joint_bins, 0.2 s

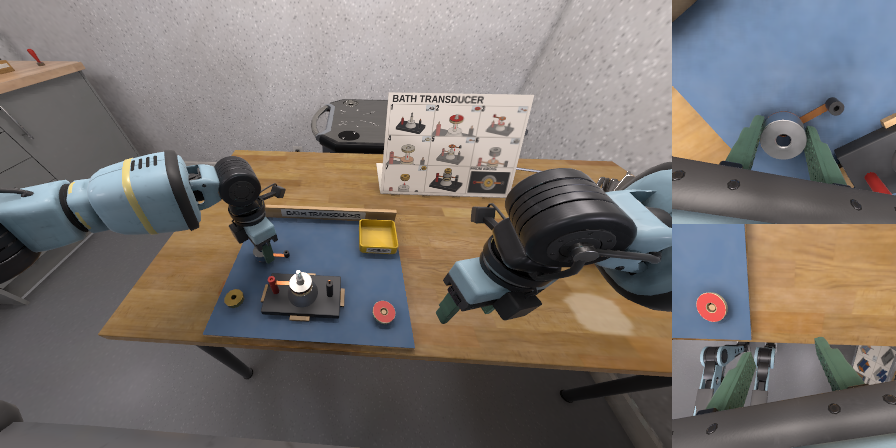R joints 123 52 -86 133 -87 93 -113, 381 -195 121, 0 0 -100, 26 -97 0, 67. L joints 118 39 -95 96 85 -82 12, 544 202 30, 0 0 -100, -71 -71 0, 45. Torso joints 326. Base. Camera 220 5 477, 69 4 -72, 6 -100 0

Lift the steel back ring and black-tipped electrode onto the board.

128 128 128 128 128 128 128 156 127 128 128 128 127 129 128 85 128 128 128 128
